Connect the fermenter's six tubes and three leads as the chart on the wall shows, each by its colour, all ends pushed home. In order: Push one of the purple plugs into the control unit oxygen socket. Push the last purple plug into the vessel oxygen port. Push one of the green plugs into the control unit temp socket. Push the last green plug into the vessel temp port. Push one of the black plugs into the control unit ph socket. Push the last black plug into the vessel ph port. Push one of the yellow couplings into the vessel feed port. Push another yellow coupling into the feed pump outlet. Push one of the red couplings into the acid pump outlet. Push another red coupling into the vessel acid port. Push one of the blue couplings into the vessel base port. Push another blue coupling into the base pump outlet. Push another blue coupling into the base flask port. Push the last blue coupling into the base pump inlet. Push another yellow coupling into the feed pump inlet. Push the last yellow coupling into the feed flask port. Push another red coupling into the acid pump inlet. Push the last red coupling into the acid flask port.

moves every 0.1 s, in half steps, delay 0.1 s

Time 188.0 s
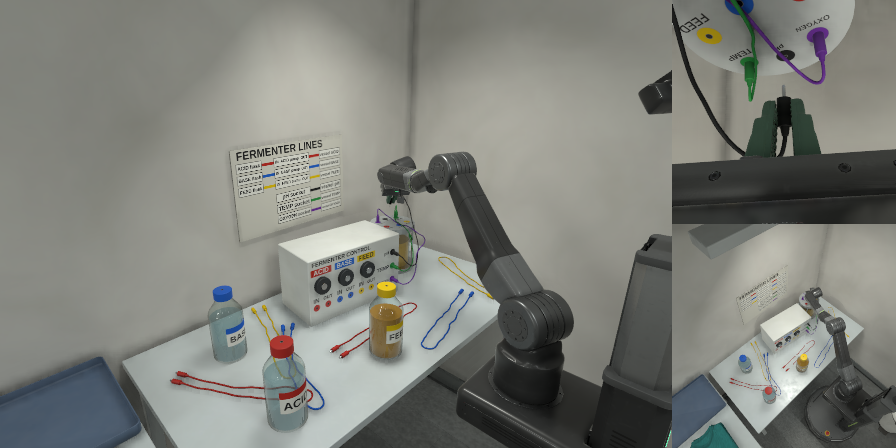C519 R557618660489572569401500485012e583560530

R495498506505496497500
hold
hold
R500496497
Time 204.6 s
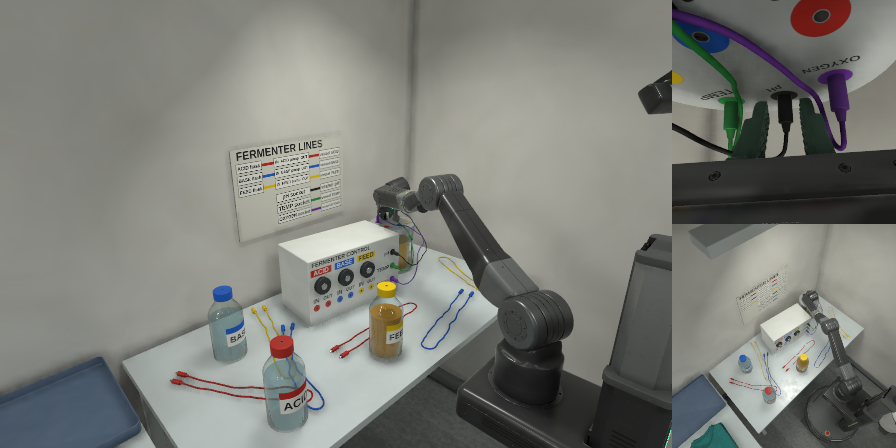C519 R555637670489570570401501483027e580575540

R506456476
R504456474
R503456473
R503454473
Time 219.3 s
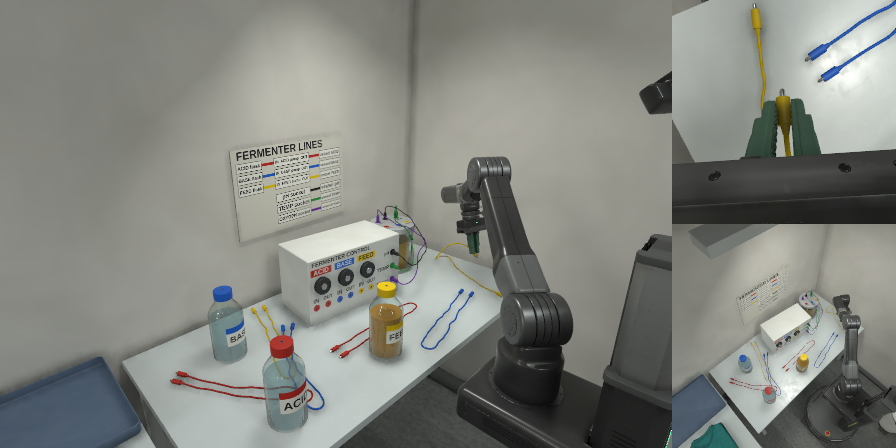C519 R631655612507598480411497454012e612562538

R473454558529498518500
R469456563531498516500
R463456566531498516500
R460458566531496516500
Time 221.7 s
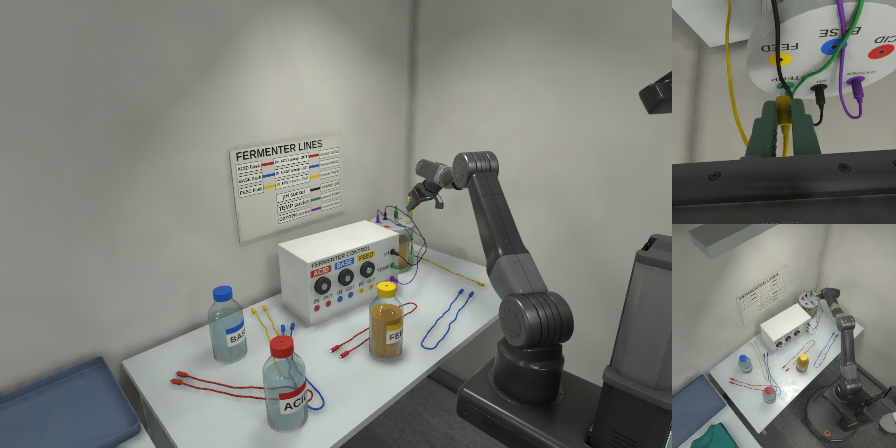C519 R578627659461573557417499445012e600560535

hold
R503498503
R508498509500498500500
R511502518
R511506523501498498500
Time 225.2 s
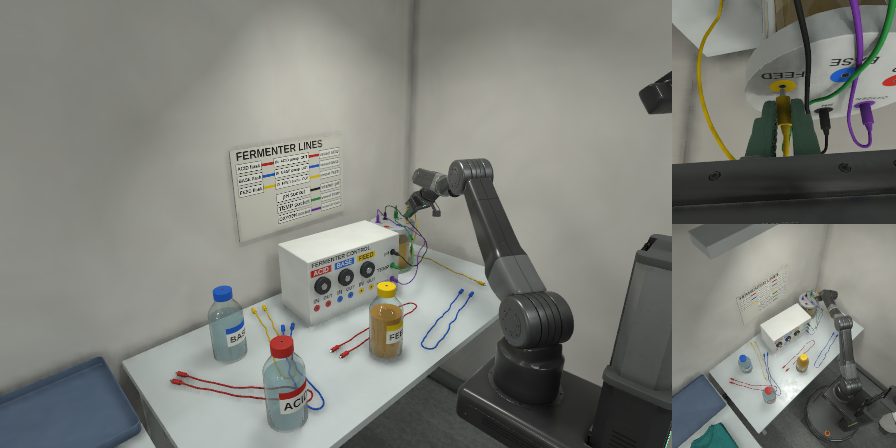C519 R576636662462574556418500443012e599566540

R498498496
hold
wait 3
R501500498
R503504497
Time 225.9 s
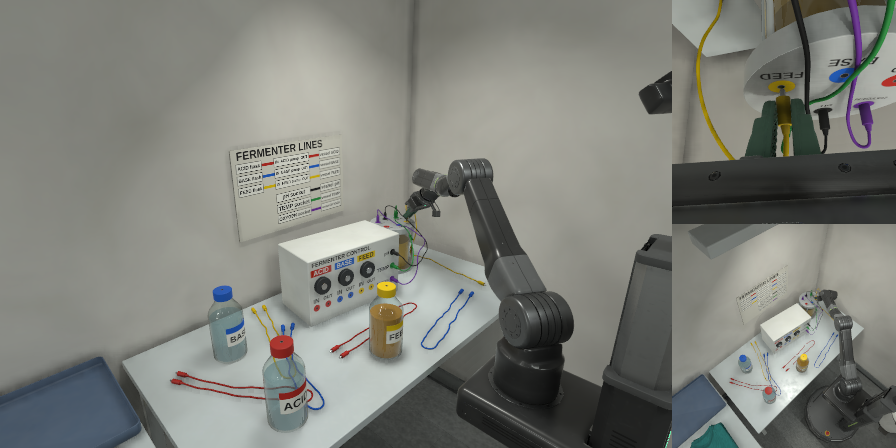C519 R576636662462573556418500443012e599566540

R501504496
R498504496
R498506496
R498508496
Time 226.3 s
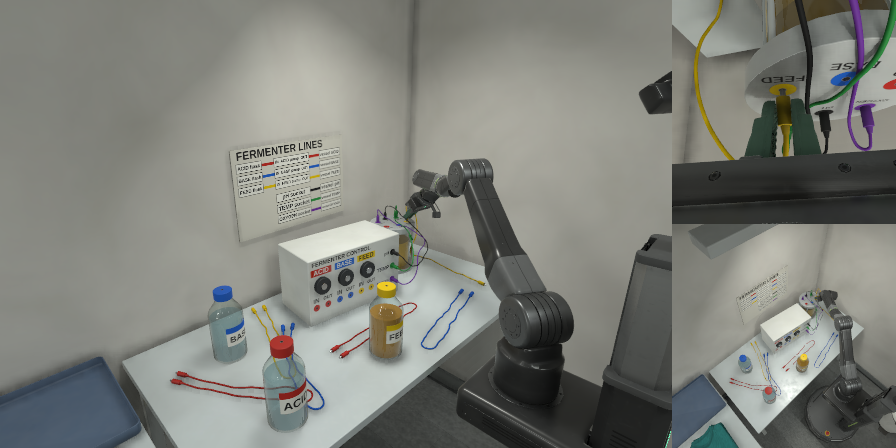C519 R576637662462573556418500443012e599566540

R500506494497498500500
hold
hold
hold
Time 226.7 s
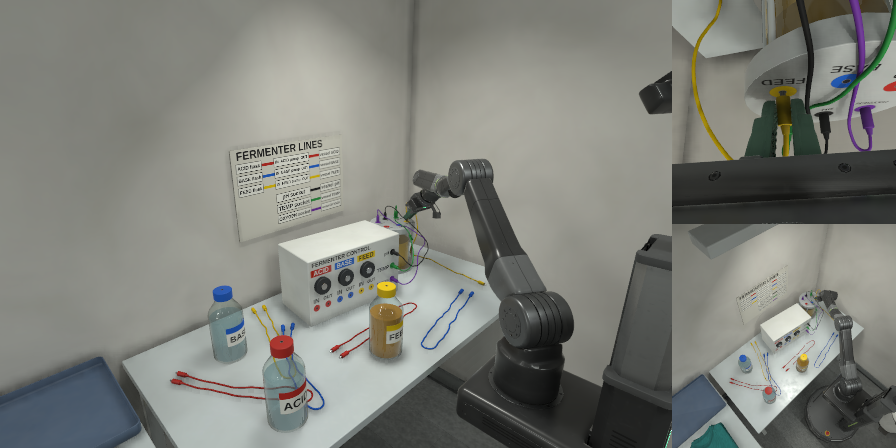C519 R576638662461573556418500443012e599566540

R498510496
R500516497
hold
hold
hold
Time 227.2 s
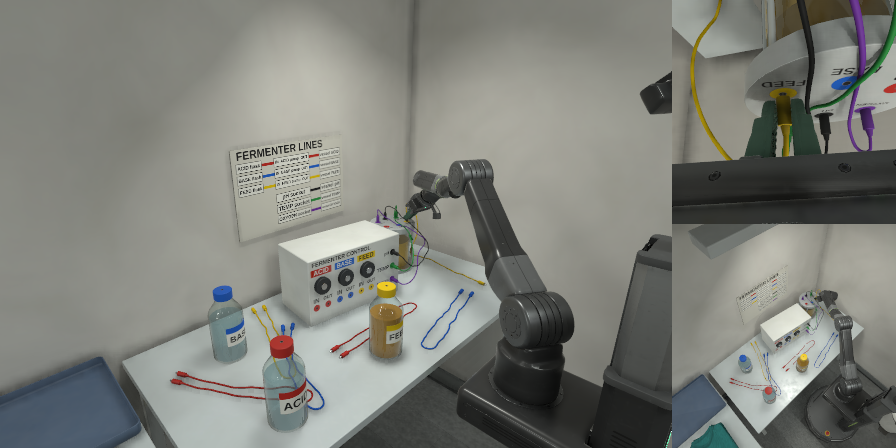C519 R577638662461573556418500443012e599567540

hold
hold
R498516496
R498518496
R498518496
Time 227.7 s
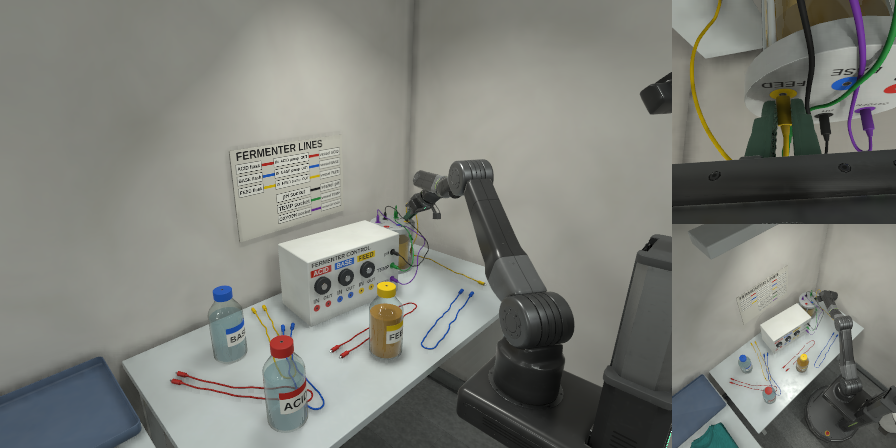C519 R577639662461573556418500443012e599567540

R498518496
hold
hold
hold
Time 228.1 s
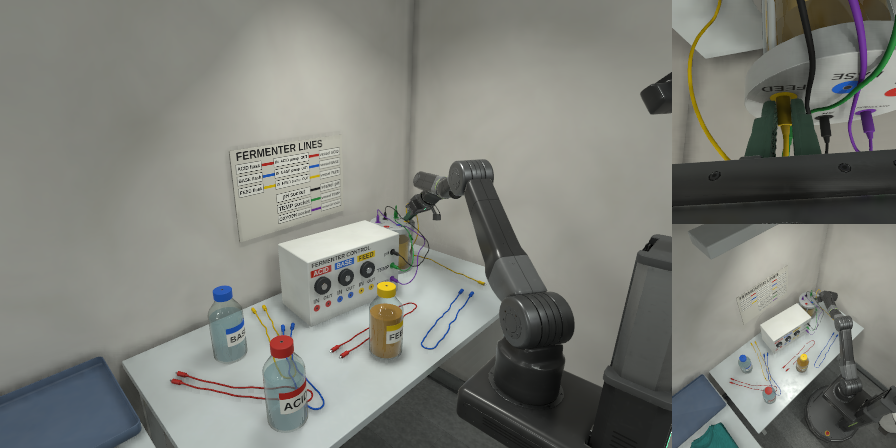C519 R577639662461572557418500443012e599567540

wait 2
R495524496
R495530496
hold
R495530496494500498500
hold
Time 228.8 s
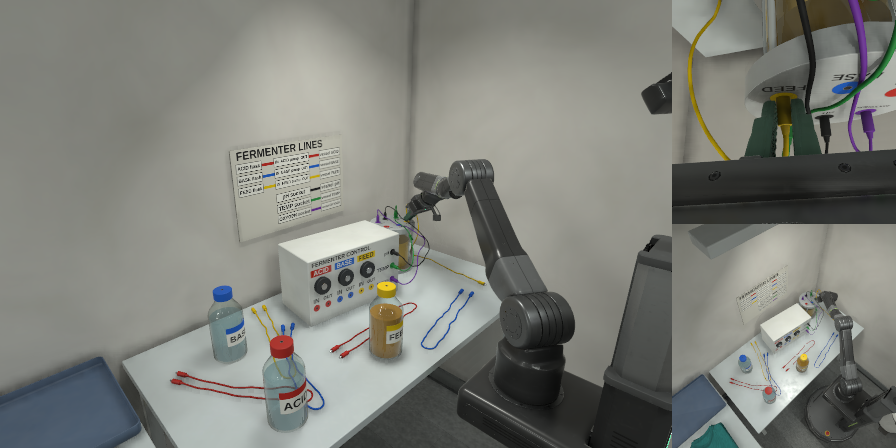C519 R577639662461571558418501443012e599567540

hold
hold
R495536496
R498540496
hold
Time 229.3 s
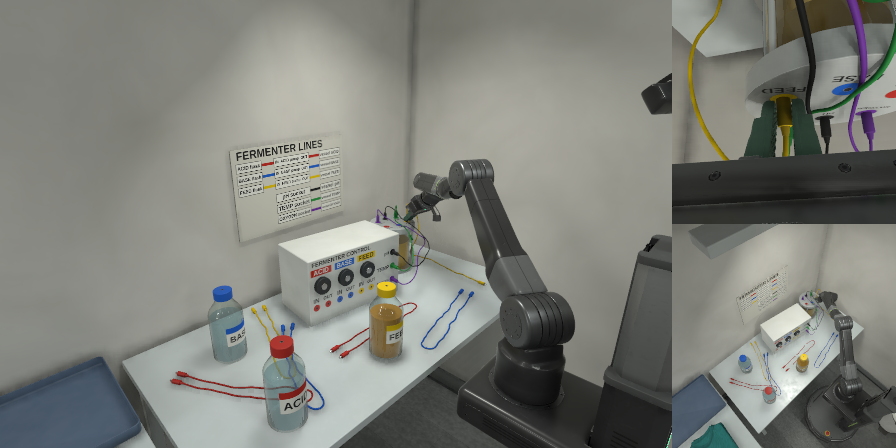C519 R577640662461571558418501443013e599567540

hold
hold
hold
hold
R494522498
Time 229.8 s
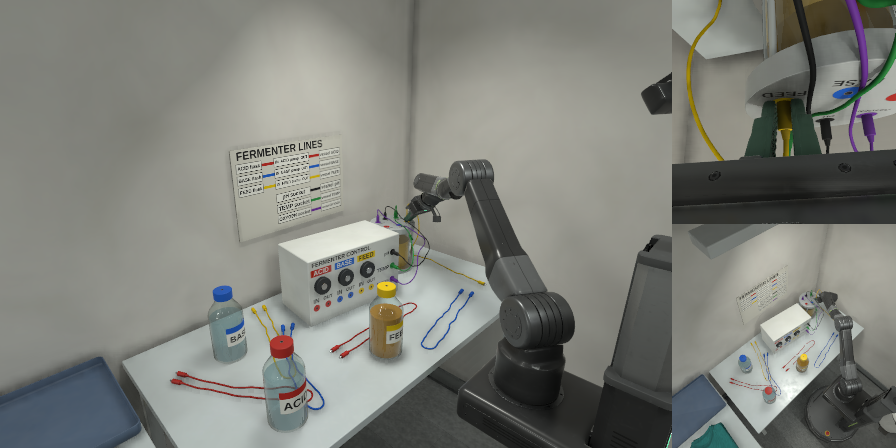C519 R577640662461571558418500443012e599567540

R494514498
R496504499
R496496499
R496494499
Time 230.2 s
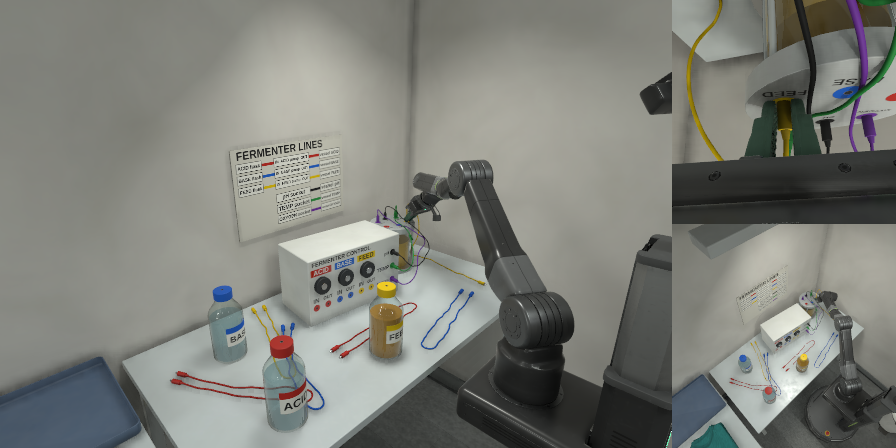C519 R577640662462574556418500443012e599567540

hold
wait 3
R497492500
R497490500
hold
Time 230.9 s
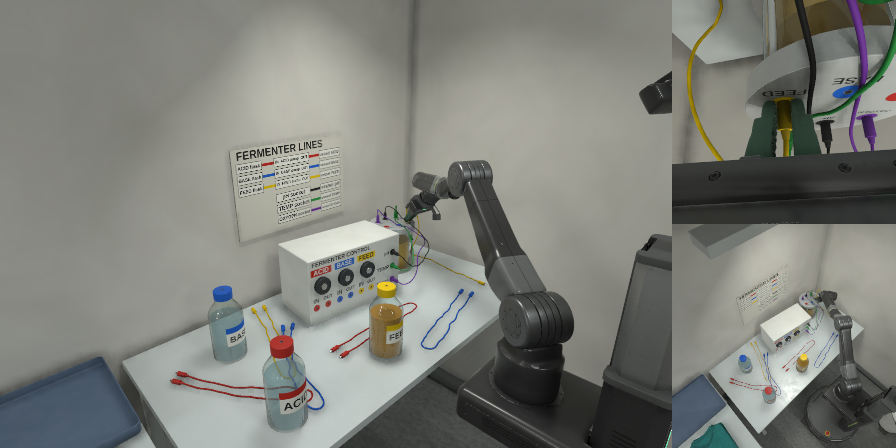C519 R577640662462574555418500443012e599567541

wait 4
R496492499503500503515
hold
hold
hold
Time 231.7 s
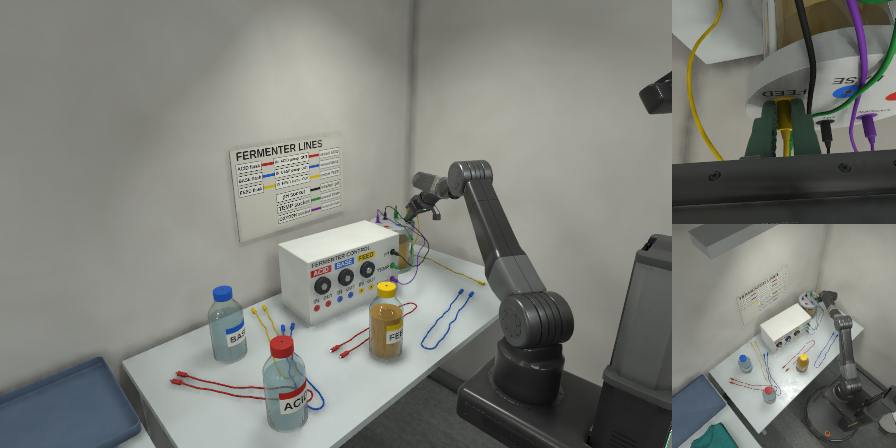C519 R577640662462574555418500443012e599567540

hold
R500498497
hold
hold
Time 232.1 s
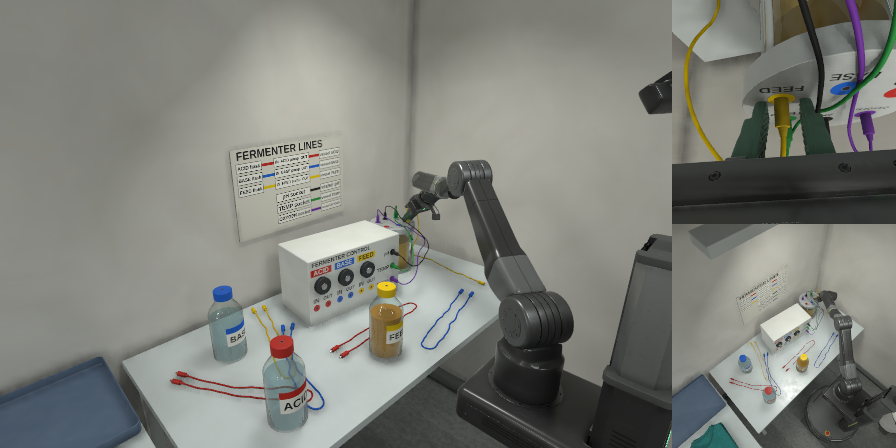C519 R576640662461574555418499443027e599567540

hold
hold
R501492496
R504486493
R509474487
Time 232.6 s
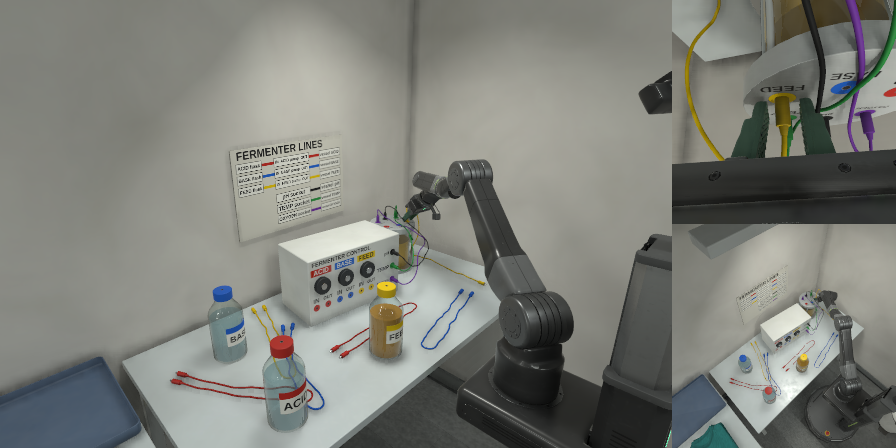C519 R577638662461573556418499443027e599566540

R512466481
R514460475
R515458476
R517456475498500499500
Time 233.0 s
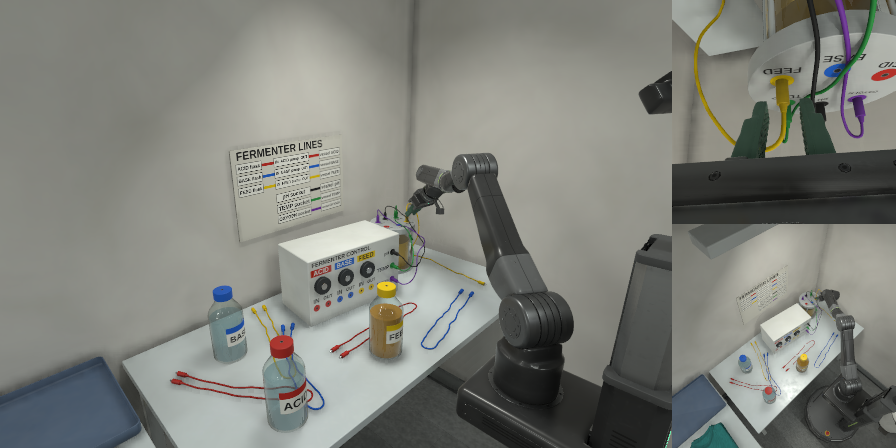C519 R580630657461573556418500443027e601560535

R515454474
R516462469494500495500
R522476463488500492500
R526492456482500487500
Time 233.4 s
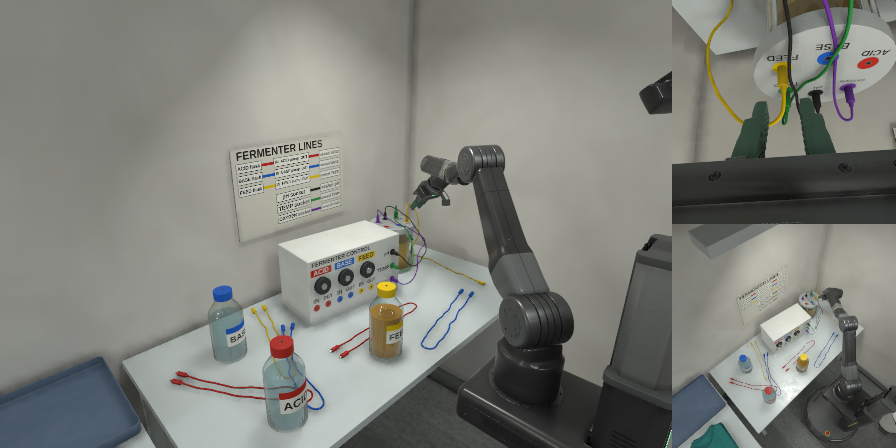C519 R584623651464577552418500443027e603554530

R529504449478500483500
R529512446473500482500
R530516444472500481500
R532518443472500481500
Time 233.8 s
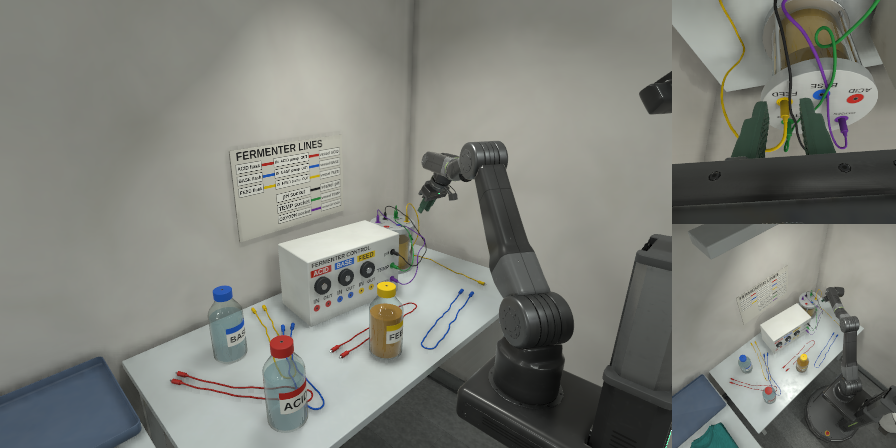C519 R591625640475590536418500443027e603552528

R533516441472502481500
R530514441472502481500
R527512442472500481500
R530512441470500479500
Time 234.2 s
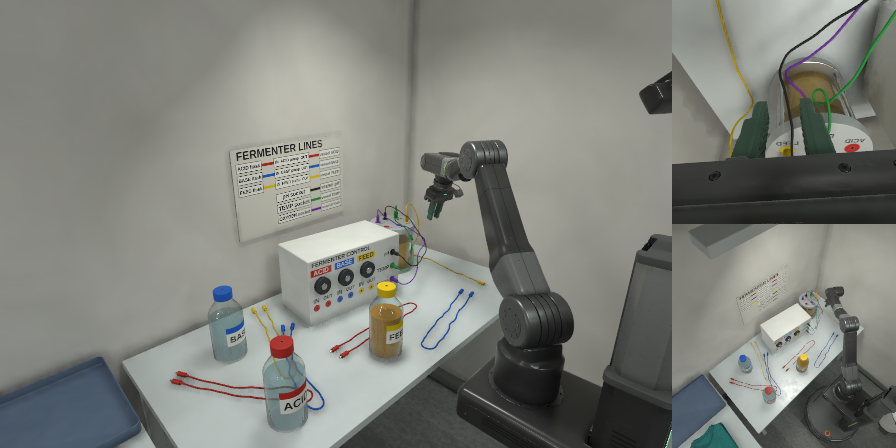C519 R597629628489598517417500444027e602551527

R532510446472500481500
R529508451475500483500
R526506459478500486500
R518504471484500488500
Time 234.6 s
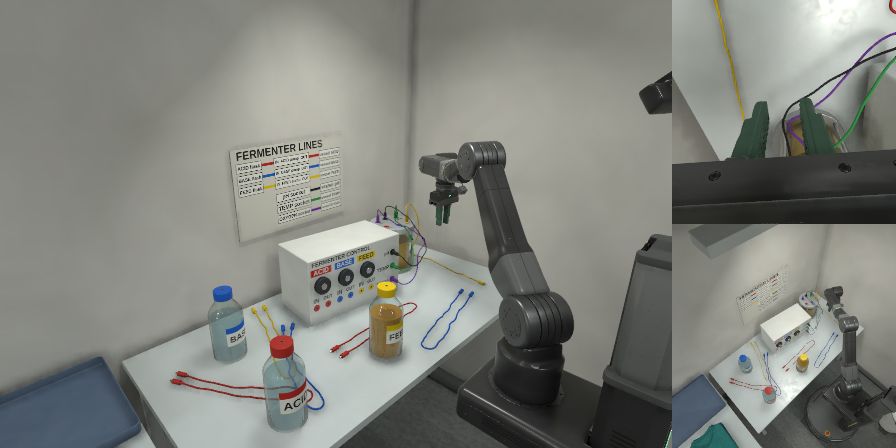C519 R604631617502600498417500444027e601552528

R512502481490500494500
R504500490495500496500
hold
R498498496
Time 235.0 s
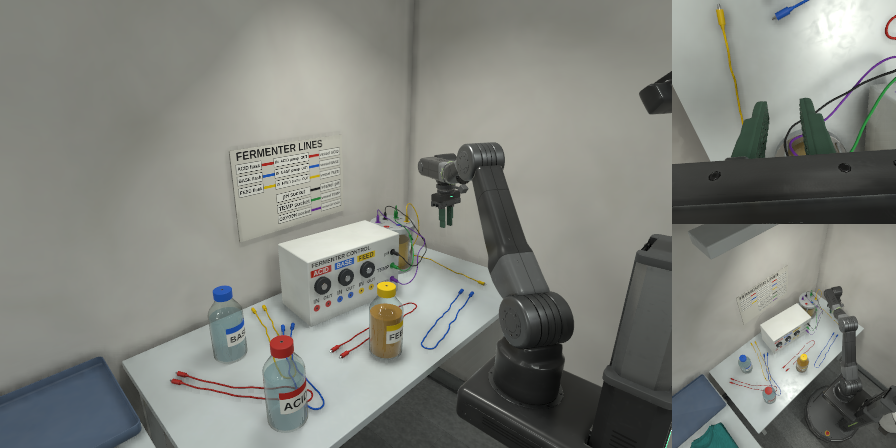C519 R605631615505600493417501444027e601553529

hold
R500498497
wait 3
B500496500
B501484500
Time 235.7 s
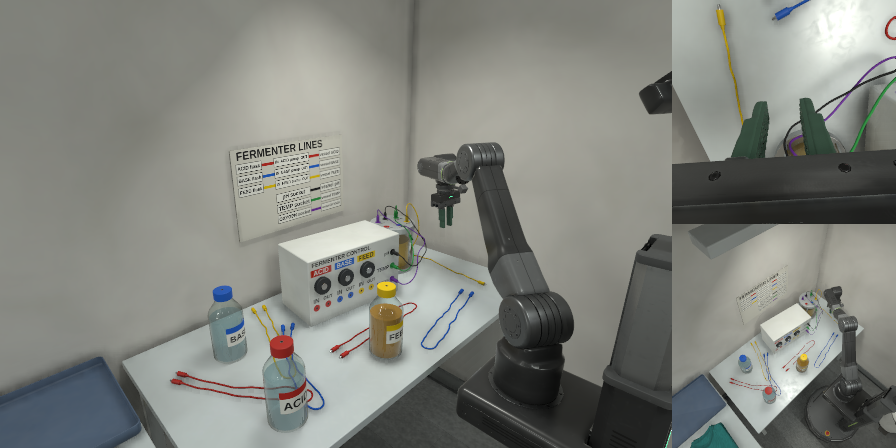C519 R605631615506600493417501444027e601553529

B502468500
B503456499
B503454499
B503460499
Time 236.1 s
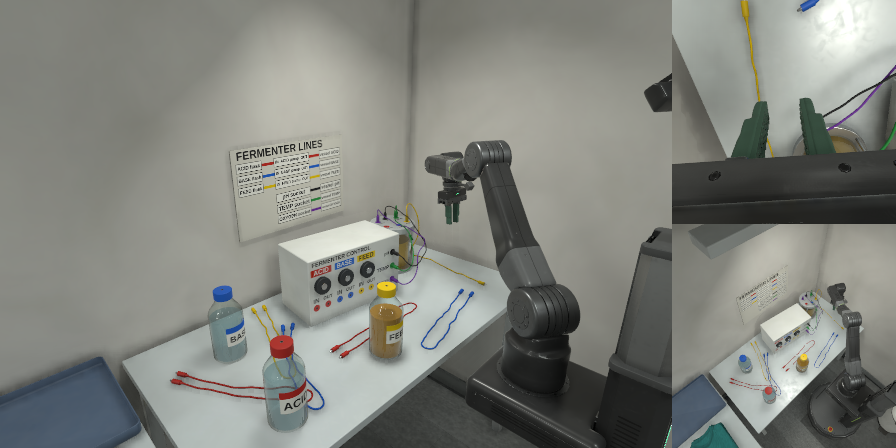C519 R618632628505600493417501444027e613553542

B502473500
R495496493500500500500
hold
hold
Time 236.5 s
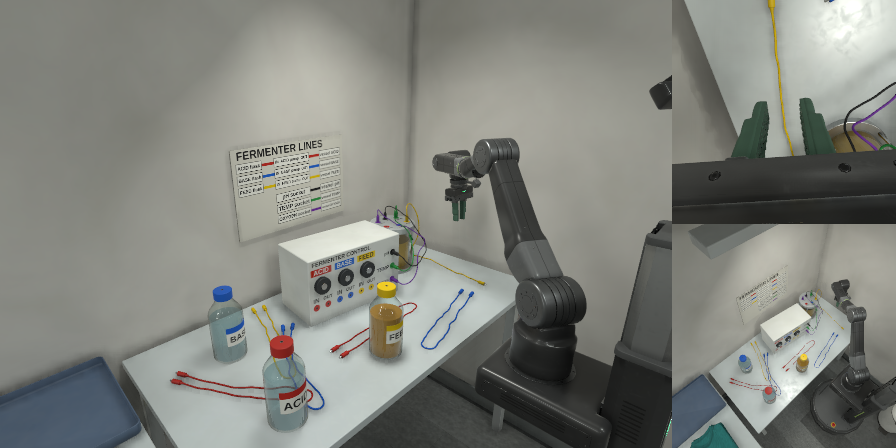C519 R622631633505600493417500444027e618553546

hold
hold
hold
hold
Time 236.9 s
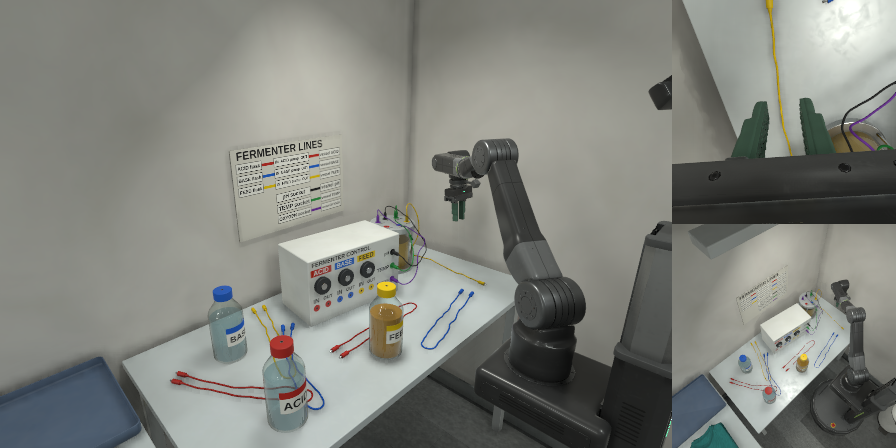C519 R622632633505600493417500444027e618553547

R501500496
R505508494497500497500
R511516488493500496500
R521536479487500491500
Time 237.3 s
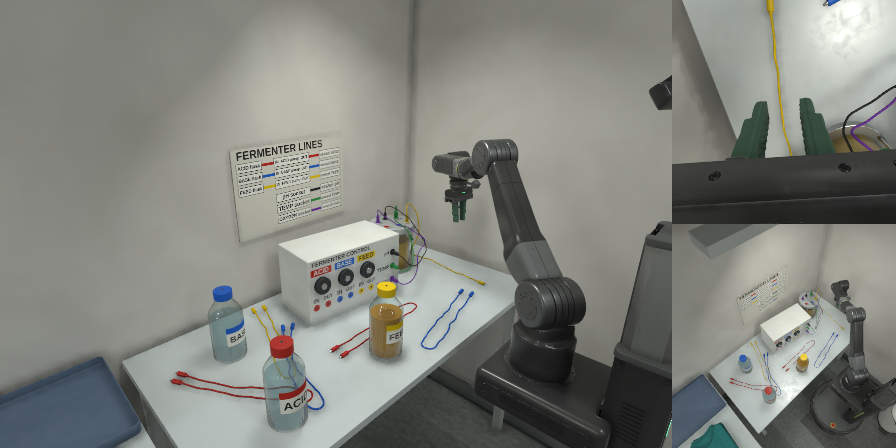C519 R623634632507599490417500444027e618554548

R532554470481500486500
R537570464475500483500
R541576459472500481500
R541580459470500479500
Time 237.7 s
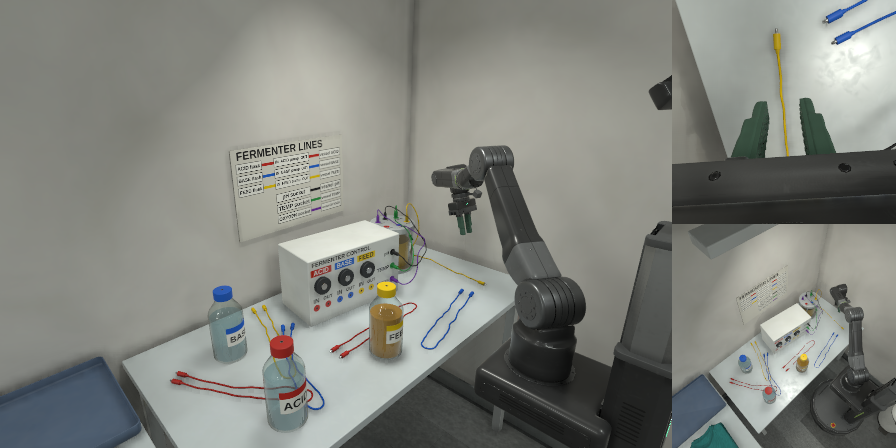C519 R632649625519594472417500444027e618562554

R537578461470500479500
R529574467470500479500
R521570476470500479500
R510562485473500482500
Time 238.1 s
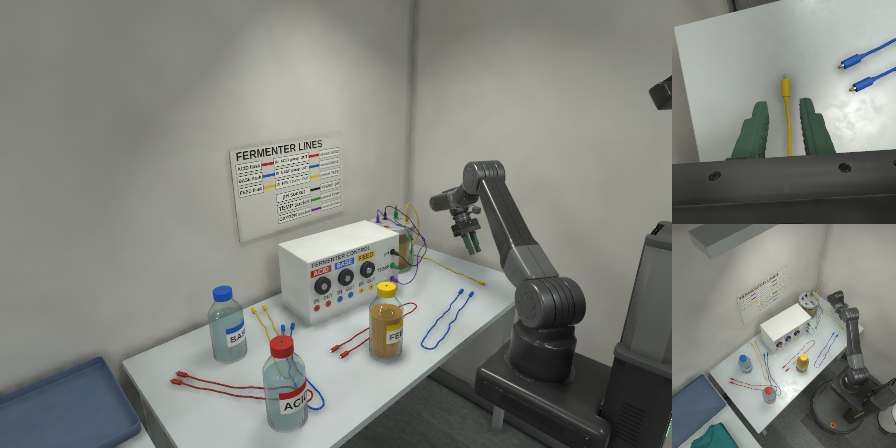C519 R638666618533581452417500444027e616577564

R502552494478500486500
R500534497485500490500
R498520499490500494500
hold
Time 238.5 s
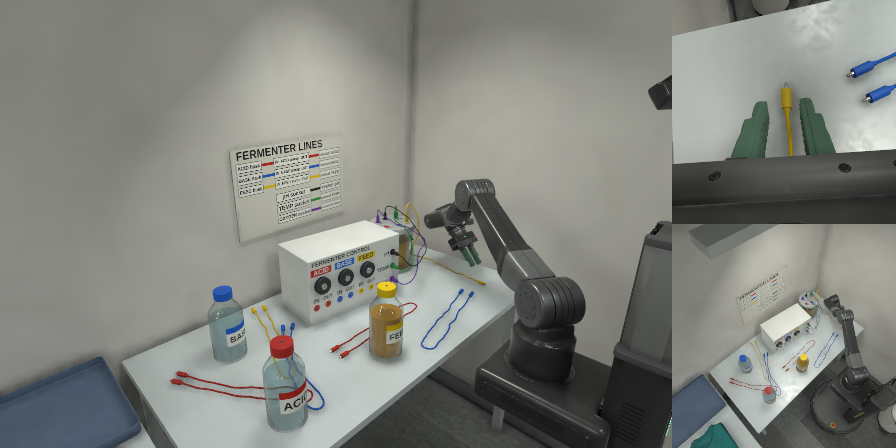C519 R639674618539571442417500444027e614590570

hold
hold
R500504494
R501512493
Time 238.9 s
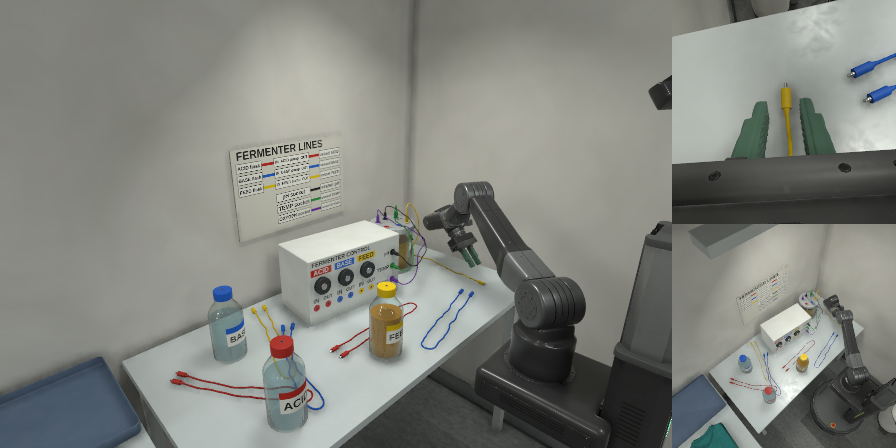C519 R639675618539571441417500444027e614590570

R505520488500502500500
R510530482
R512536481501502498500
R510538480
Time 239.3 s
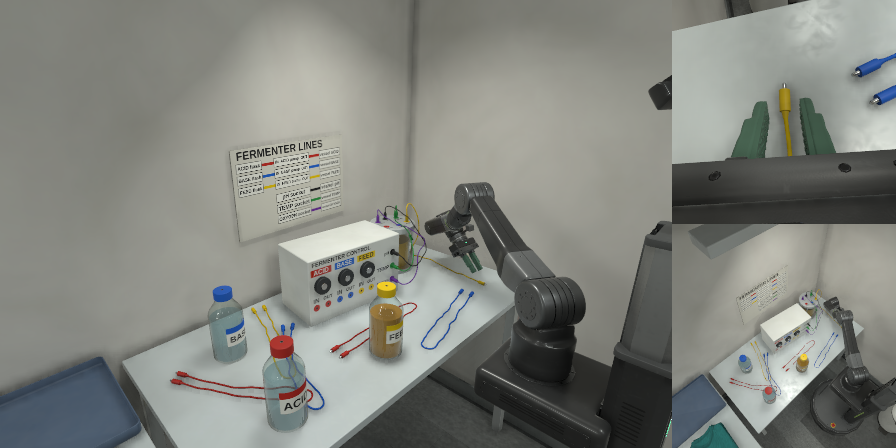C519 R640682615539570441416500445027e614592571

R512534481
R510528482
R508520485
R505514491
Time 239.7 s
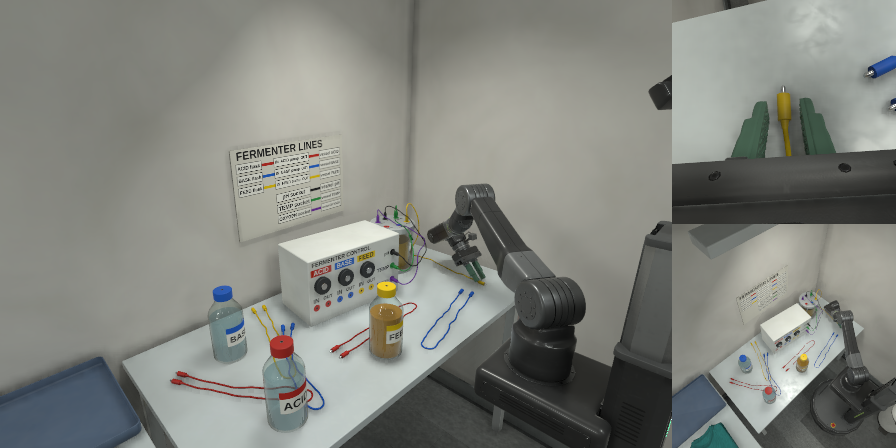C519 R642689611539570441416500445027e615593572

R502506494
R500502494
hold
hold
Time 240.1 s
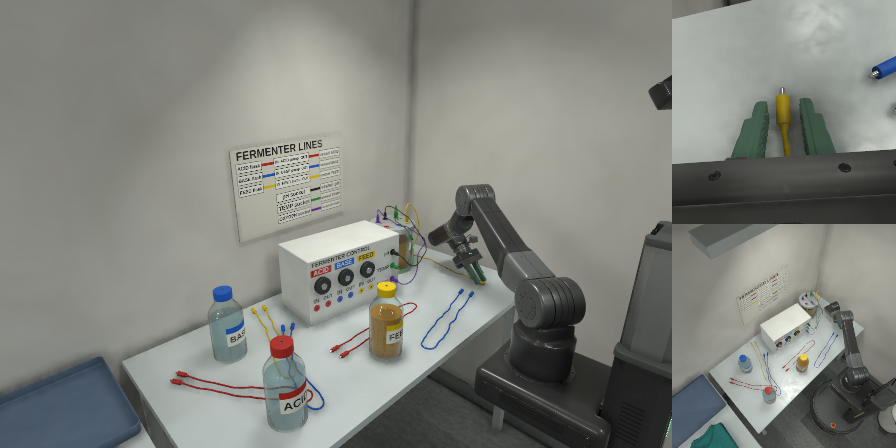C519 R643690611539571441416500445027e615593572

hold
hold
hold
R503500497
R504502495
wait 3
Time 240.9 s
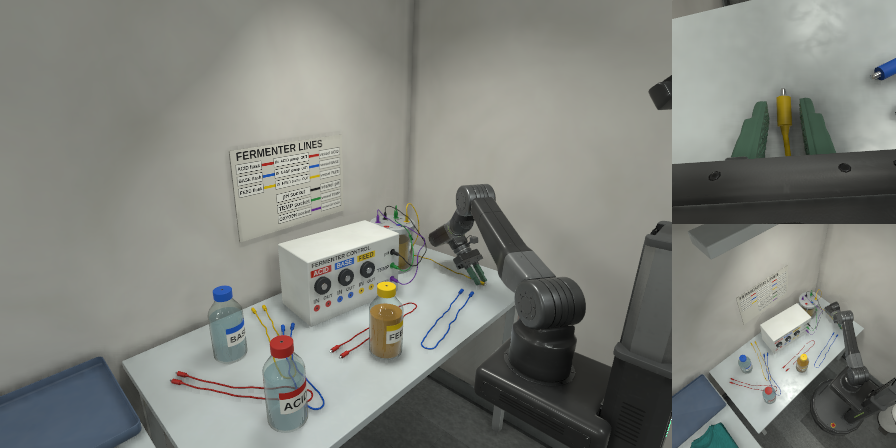C519 R643690611539571441416500445027e615593572

R500498497500502500473
hold
hold
hold
hold
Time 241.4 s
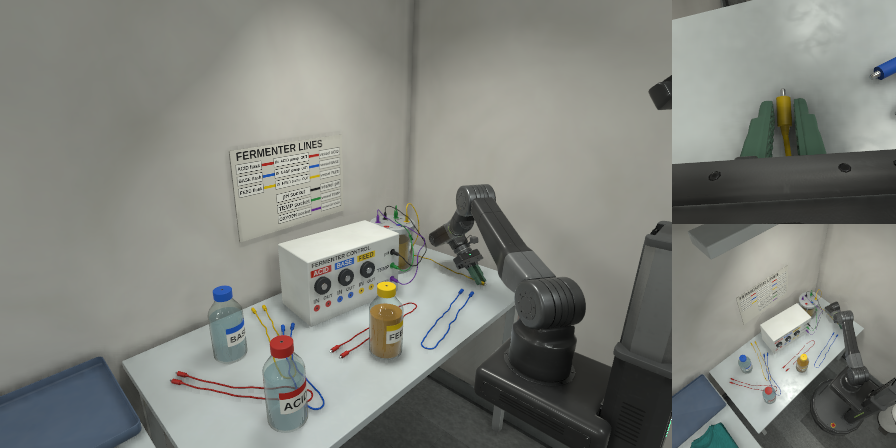C519 R643690610538570440416500446012e616593572

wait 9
R500486497
R500472494502498501500
R498456490503494503500
R499442486505490504500
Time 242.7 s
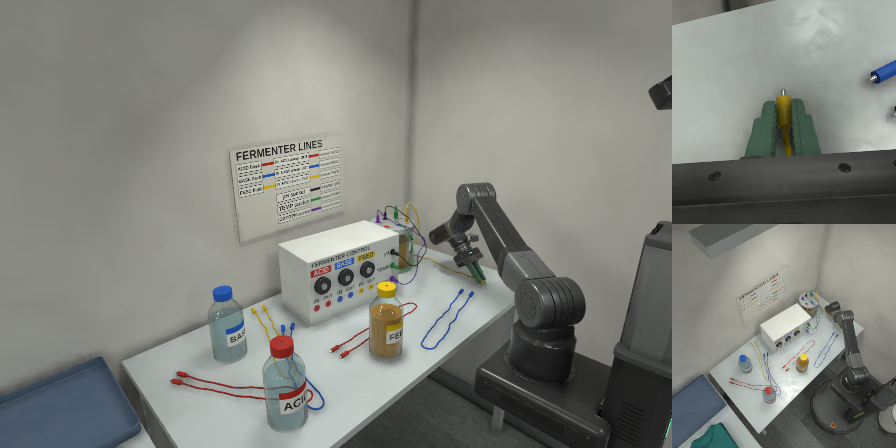C519 R643686610539571441416500445012e616588570

R500432476506482505500
R501430466508476509500
R499432462509472511500
R499436459511470512500
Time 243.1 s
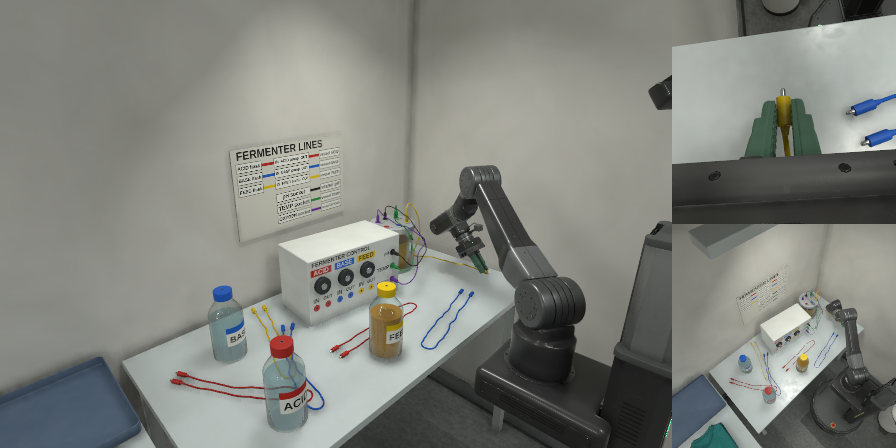C519 R643672604543576451426499433012e615568558

R497440458511468512500
R497442458511468512500
R497448460509472511500
R499454465508476509500
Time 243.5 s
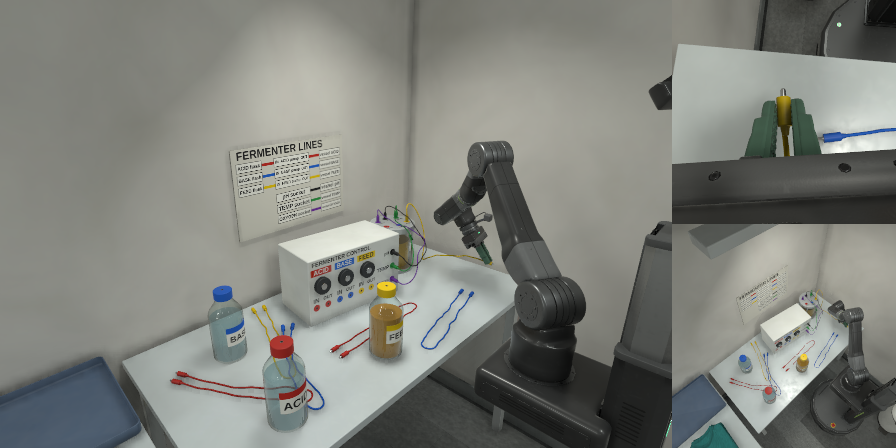C519 R643659596545584469444499417012e616549542

R498468475506484505500
R499480483505490504500
hold
hold
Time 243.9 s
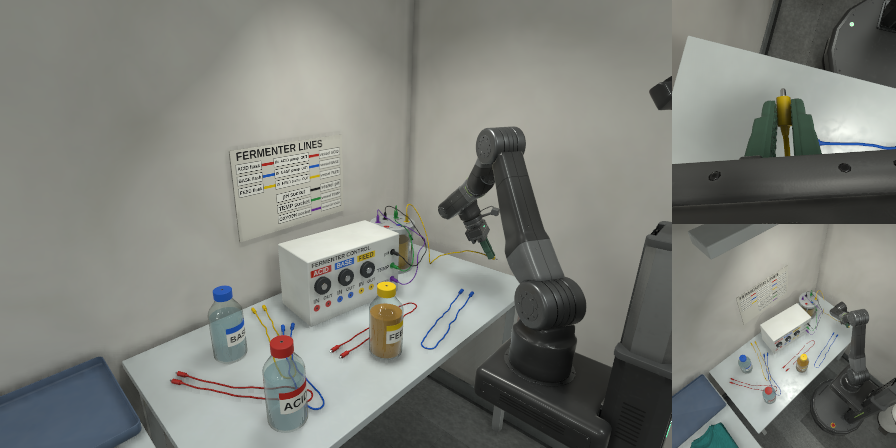C519 R642653591544587477454500411012e617543534

hold
R500498497
B500501500
B500509500
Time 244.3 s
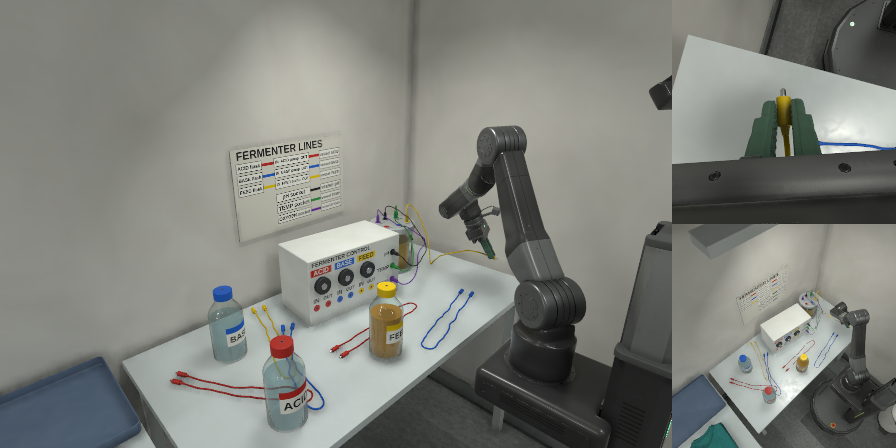C519 R642653591544587477454500411012e616543534

B500523500
B500537500
B500548500
B501554500
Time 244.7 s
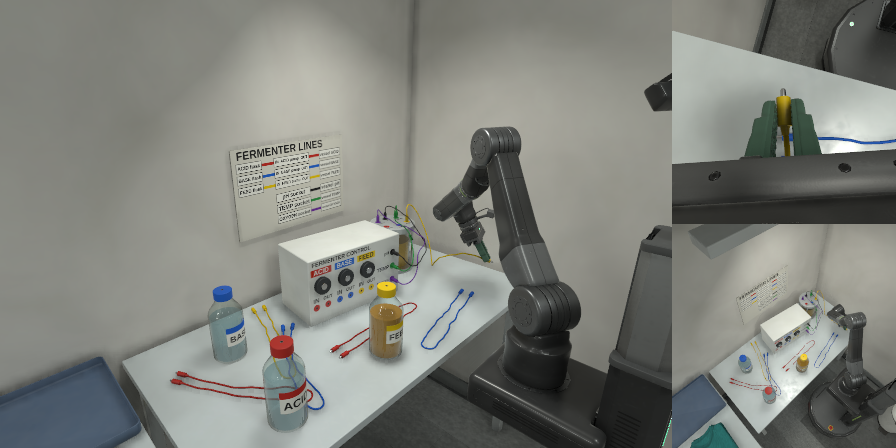C519 R631653581544587477454500411012e605543524

B501554500
B500548500
B500538500
B500524500
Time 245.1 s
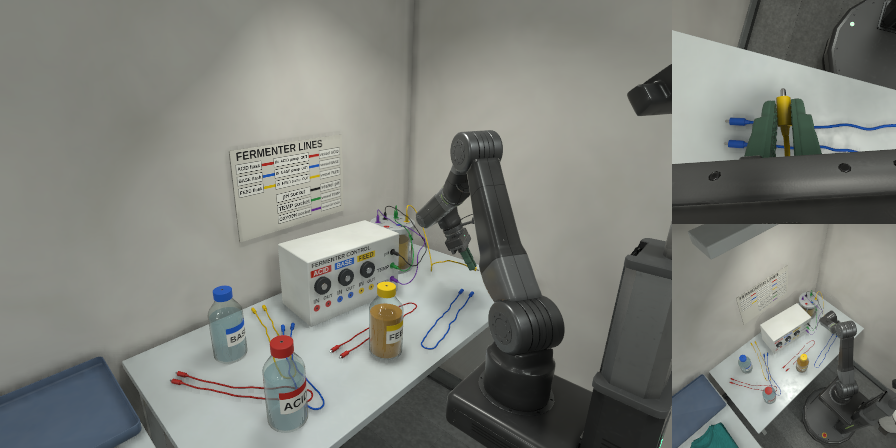C519 R615653566545587477454501411012e590543510

hold
hold
hold
hold
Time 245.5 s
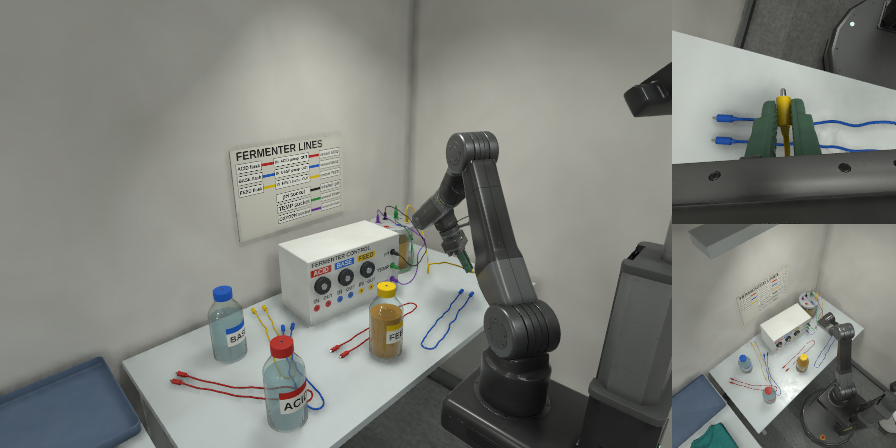C519 R614653565544587477454500411012e588543509

hold
R495500496500498503500
R492502493498494506500
R487504491495488512500
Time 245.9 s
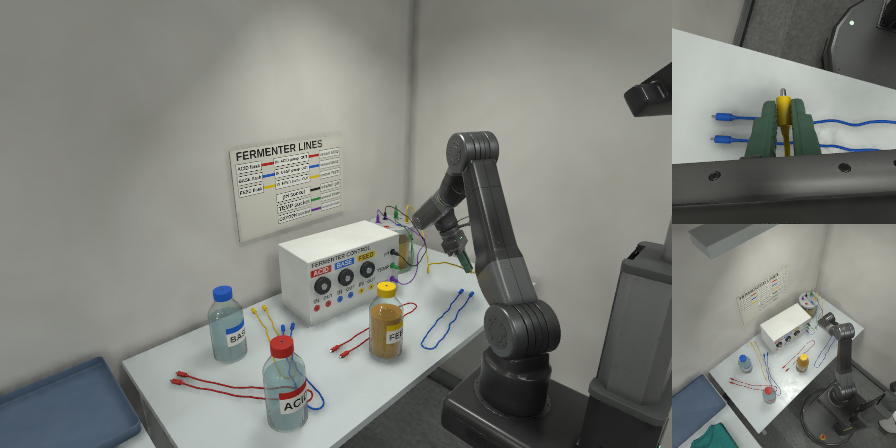C519 R613654565543587477456498410012e588543508

R482506490494484516500
R479508487493480520500
R475508486493476523500
R475508483492476525500
